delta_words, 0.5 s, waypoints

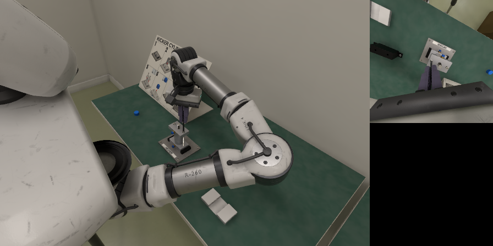R 0 499 590, 0 100 -1, -97 0 24, 4. Base. Camera 669, 1 66 75, 100 -1 0

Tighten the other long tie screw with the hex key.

R right 1 down 1 away 1 cw 8 close 4 B500500500
